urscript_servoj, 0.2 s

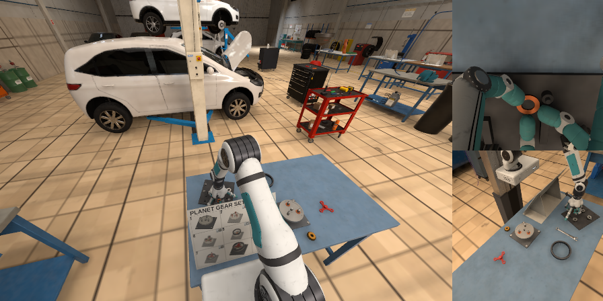R joints -9 50 100 0 30 -7, 585 83 8, 0 0 -100, 96 28 0, 22, tips 0 -19 133, 112 -37 129, 11 16 132, -12 16 133, -109 -35 133. Torso joints 805. Base. Camera 27 168 883, 76 -18 -63, -23 -97 0
servoj([-0.1544, 0.8641, 1.7540, 0.0008, 0.5225, -0.1305])
rq_move(219)
set_thumb([0.000, -0.019, 0.133])
set_index([0.112, -0.037, 0.129])
set_middle([0.011, 0.016, 0.132])
set_ring([-0.012, 0.016, 0.133])
set_little([-0.109, -0.035, 0.133])
set_torso([0.805])
set_base([0.000, 0.000, 0.0000])

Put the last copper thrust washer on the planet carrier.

rq_move(233)
set_thumb([0.000, -0.014, 0.132])
set_index([0.113, -0.037, 0.129])
set_middle([0.008, 0.012, 0.132])
set_ring([-0.009, 0.012, 0.133])
set_little([-0.113, -0.036, 0.129])
